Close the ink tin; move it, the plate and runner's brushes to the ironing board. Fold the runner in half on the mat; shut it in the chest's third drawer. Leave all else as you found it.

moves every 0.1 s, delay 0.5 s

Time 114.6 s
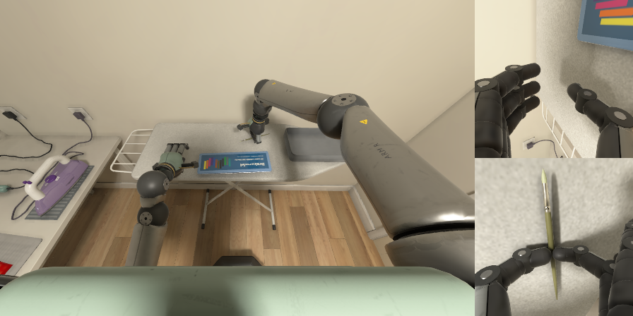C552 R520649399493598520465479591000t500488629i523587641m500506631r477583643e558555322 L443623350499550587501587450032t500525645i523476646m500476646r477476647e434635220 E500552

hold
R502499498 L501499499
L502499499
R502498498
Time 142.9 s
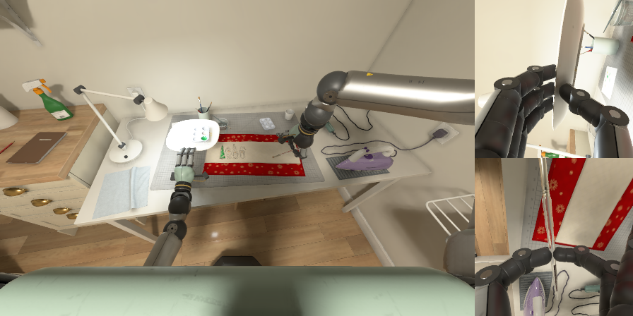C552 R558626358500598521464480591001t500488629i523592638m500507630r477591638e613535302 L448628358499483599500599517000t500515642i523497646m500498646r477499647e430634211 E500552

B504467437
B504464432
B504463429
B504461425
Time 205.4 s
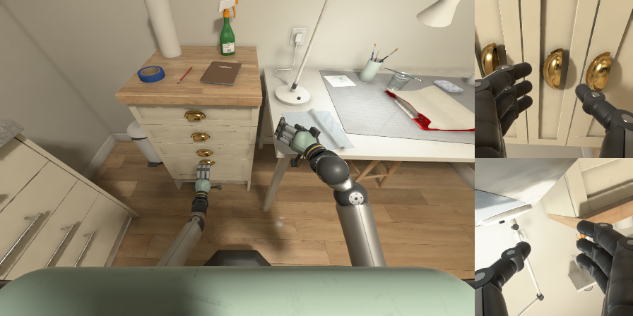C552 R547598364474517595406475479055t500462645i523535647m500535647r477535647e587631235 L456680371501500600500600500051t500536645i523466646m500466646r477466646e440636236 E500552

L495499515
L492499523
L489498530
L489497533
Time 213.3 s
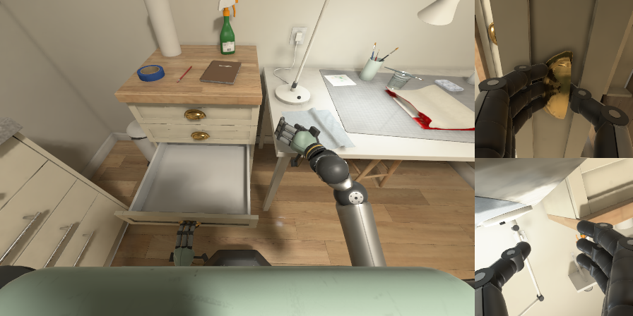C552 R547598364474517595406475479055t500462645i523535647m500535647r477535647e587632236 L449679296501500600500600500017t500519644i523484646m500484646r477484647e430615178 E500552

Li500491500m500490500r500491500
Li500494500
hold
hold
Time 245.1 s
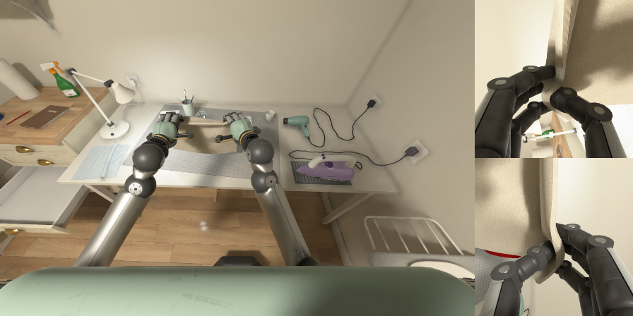C552 R493598371463526589490403524001t500494644i523503646m500512649r477493642e546634253 L439598370499526597501597474004t500502643i523494644m500480647r477497643e401626245 E500552

B500551500
B500554500
B500556500
B500559500
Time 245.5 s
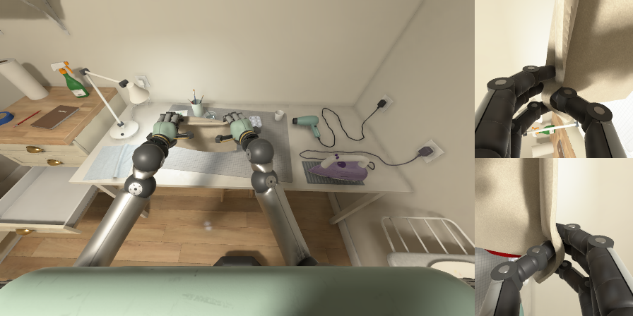C552 R493598371463526589490403524001t500494644i523503646m500512649r477493642e546634253 L439598370499526597501597474004t500502643i523494644m500480647r477497643e401626245 E500552

B500561500
B500562500
B500564500
B500566500
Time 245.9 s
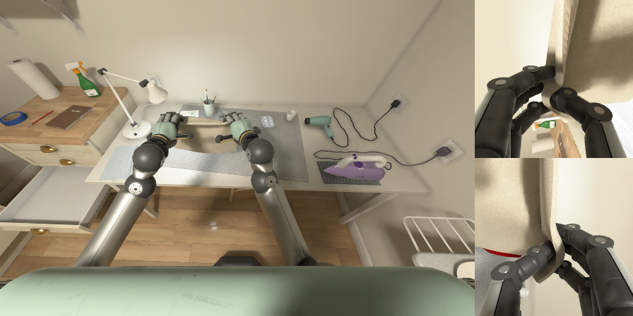C552 R493598371463526589490403524001t500494644i523503646m500512649r477493642e546634253 L439598370499526597500597474004t500502643i523494644m500480647r477497643e401626245 E500552

B500566501
B500570501
B500570500
B500570500
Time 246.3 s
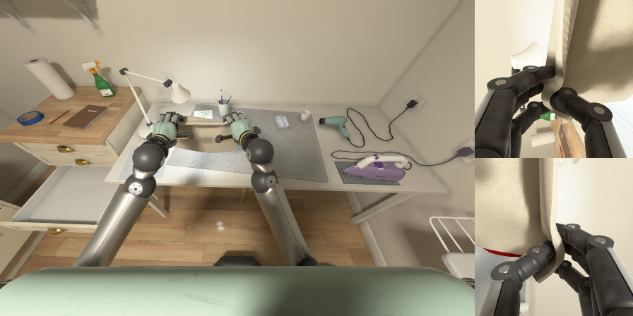C552 R493598371463526589490403524001t500494644i523503646m500512649r477493642e547634253 L439598370499526597501597474004t500502643i523494644m500480647r477497643e402626245 E500552

B500571500
B500571500
B500572500
B500574500
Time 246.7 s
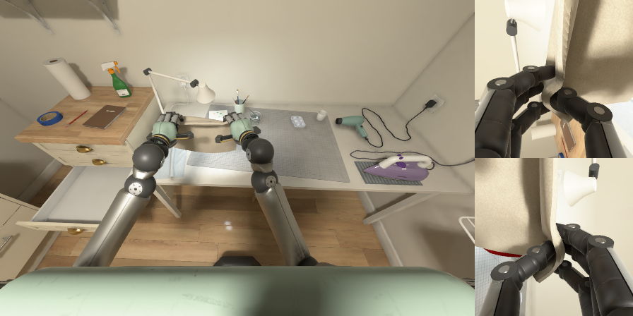C552 R493598371463526589490403524001t500494644i523503646m500512649r477493642e546634253 L439598370499526597500597474004t500502643i523494644m500480647r477497643e401626245 E500552

B500574500
B500572500
B500573500
B500572500
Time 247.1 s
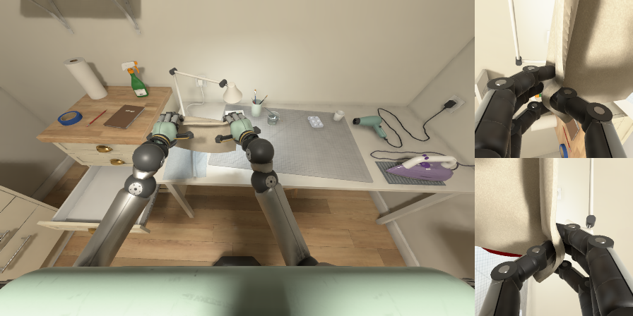C552 R493598371463526589490403524001t500494644i523503646m500512649r477493642e547634253 L439598370499526597501597474004t500502643i523494644m500480647r477497643e402626245 E500552

B500571500
B500572500
B500570500
B500569500
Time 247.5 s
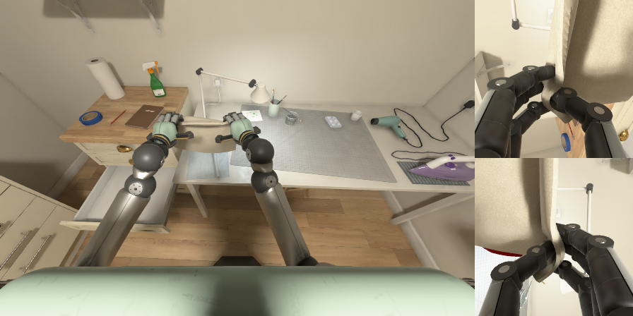C552 R493598371463526589490403524001t500494644i523503646m500512649r477493642e547634253 L439598370499526597501597474004t500502643i523494644m500480647r477497643e402626245 E500552

B500566500
B500565500
B500564500
B500562500
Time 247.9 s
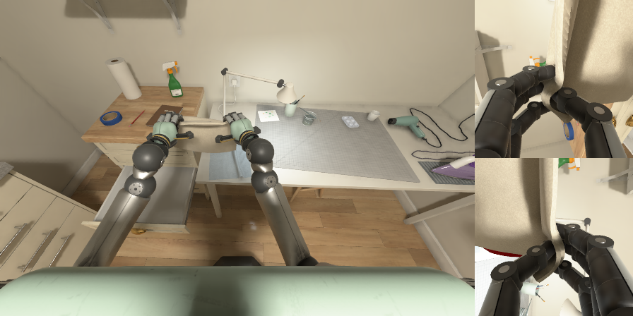C552 R493598371463526589490403524001t500494644i523503646m500512649r477493642e547634253 L439598370499526597501597474004t500502643i523494644m500480647r477497643e401626245 E500552

B500561500
B500558500
B500556500
B500553500
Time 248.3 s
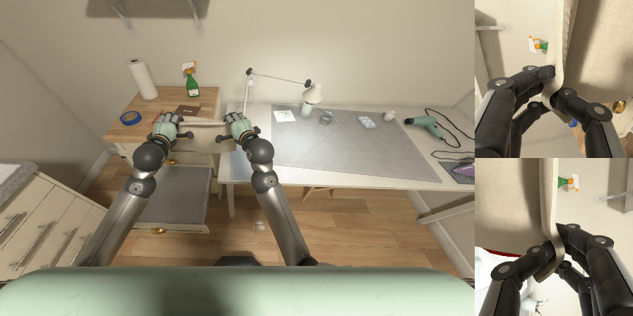C552 R493598371463526589490403524001t500494644i523503646m500512649r477493642e546634253 L439598370499526597500597474004t500502643i523494644m500480647r477497643e401626245 E500552

B500552500
B500549501
B500546501
B500542500
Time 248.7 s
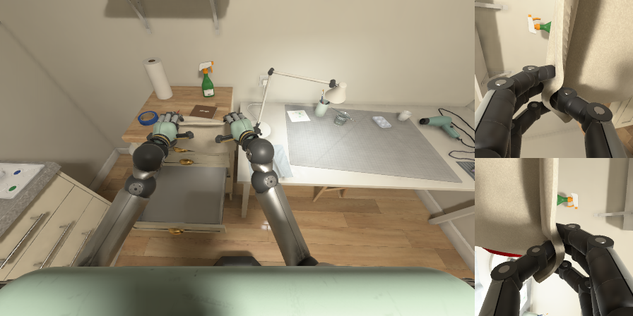C552 R493598371463526589490403524001t500494644i523503646m500512649r477493642e547634253 L439598370499526597501597474004t500502643i523494644m500480647r477497643e402626245 E500552

B500539500
B500537500
B500533500
B500529500
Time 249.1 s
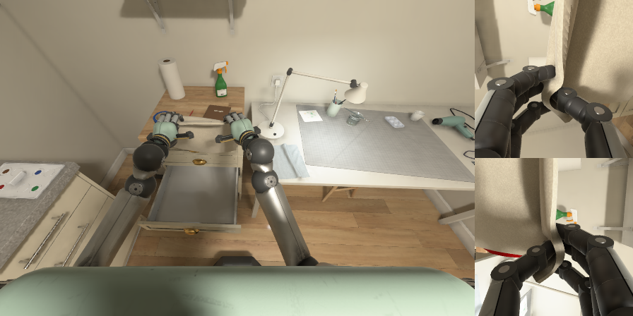C552 R493598371463526589490403524001t500494644i523503646m500512649r477493642e547634253 L440598370499526597501597474004t500502643i523494644m500480647r477497643e402626245 E500552

B500527500
B500524500
B500520500
B500516500
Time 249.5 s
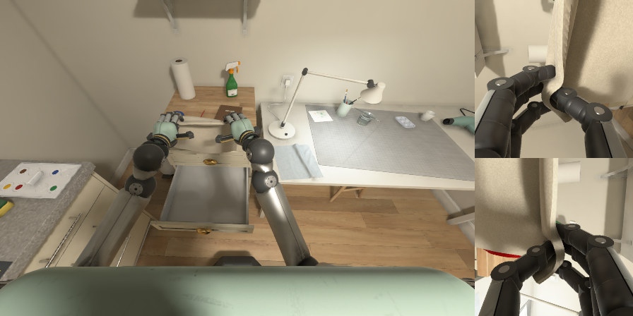C552 R493598371463526589490403524001t500494644i523503646m500512649r477493642e547634253 L440598370499526597501597474004t500502643i523494644m500480647r477497643e402626245 E500552

B500512500
B500509500
B500505500
hold
